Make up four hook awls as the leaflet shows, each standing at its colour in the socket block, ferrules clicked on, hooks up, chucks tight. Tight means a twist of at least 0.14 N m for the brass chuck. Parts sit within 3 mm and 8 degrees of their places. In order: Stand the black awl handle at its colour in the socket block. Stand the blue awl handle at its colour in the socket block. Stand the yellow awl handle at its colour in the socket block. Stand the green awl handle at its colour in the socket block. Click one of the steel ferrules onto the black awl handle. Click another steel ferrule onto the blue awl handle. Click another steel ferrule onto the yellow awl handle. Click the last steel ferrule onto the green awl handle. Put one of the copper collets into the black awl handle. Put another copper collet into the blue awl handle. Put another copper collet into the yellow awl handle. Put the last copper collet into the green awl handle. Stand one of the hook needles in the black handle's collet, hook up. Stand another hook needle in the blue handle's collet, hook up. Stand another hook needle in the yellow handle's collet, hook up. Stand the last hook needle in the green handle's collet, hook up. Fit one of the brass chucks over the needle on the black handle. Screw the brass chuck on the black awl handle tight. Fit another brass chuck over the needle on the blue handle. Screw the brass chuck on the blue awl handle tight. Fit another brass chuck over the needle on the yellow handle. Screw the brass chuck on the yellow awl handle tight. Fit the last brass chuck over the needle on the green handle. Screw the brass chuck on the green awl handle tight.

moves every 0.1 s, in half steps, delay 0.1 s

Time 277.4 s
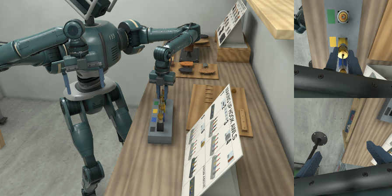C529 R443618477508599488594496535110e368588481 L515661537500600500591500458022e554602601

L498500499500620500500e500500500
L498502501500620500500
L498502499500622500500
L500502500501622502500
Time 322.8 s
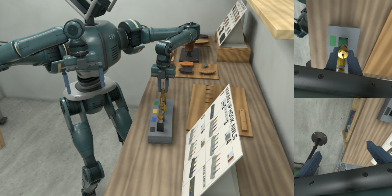C529 R443618477508599488594496535110e368587481 L517661555499600500594500466022e557606619

L500500500500614500500
L500500500500614500500e500496500
L500500500500614500500
L500500500500614500500
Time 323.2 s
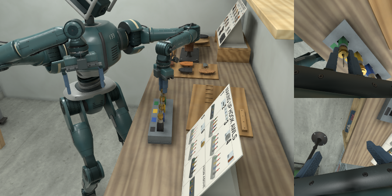C529 R443618477508599488594496535110e368588481 L517661555499600500539501408022e557607619

L500498500500614500500
L500500500500614500500
L500500500500614500500e500496500
L499500502500614500500
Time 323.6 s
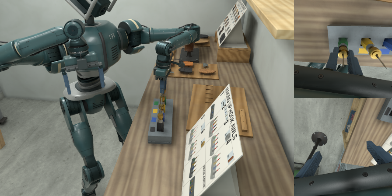C529 R443618477508599488594496535110e368588481 L517661555500600501460501409022e557608619

L499500502500614500500
L500500500500614500500
L500500500500616500500
L500500500500614500500e501498502
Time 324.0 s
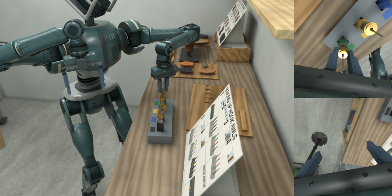C529 R443618477508599488594496535110e368588481 L517662555500600501406500467022e557608619

L500502500500610500500
L500502500500578500500
L500500500500534500500
hold
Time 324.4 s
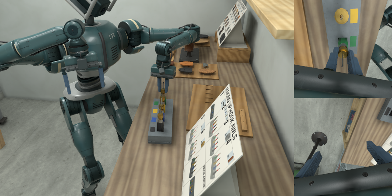C529 R443618477508599488594496535110e368587481 L517662555501600500408501538022e557608619

hold
L500500500500498500515
L500500500500500500512
L500500500500500500500
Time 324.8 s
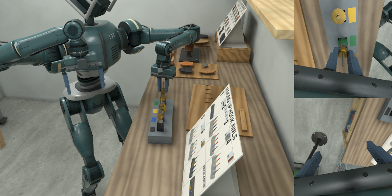C529 R443618477508599488594496535110e368588481 L517662556501600500409500541026e557608619

hold
L500500500500496500500
L501500498500462500500
L501500498500420500500
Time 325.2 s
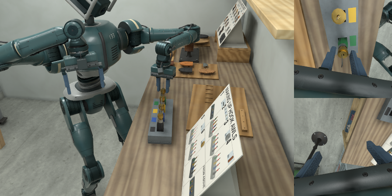C529 R443618477508599488594496535110e368588481 L517662556501600500409500541034e557608619

L502500499500394500500e499492502
L502500501500388500500
L500500500500386500500
L498500499500386500500
